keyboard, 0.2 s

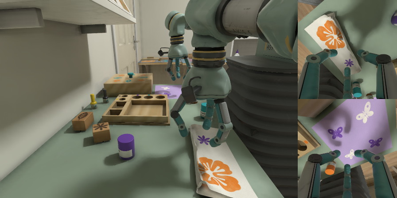R 138 173 762, 8 100 -2, 90 -7 44, 42, tips 0 -29 146, 25 15 146, -25 14 146. L 112 201 319, 0 100 0, -100 0 9, 58, tips 0 37 146, 32 -19 147, -32 -19 146. Base. Camera 261, -1 35 94, 100 3 0

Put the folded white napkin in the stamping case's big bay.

R> d6 r1 w49 j2 L> x1
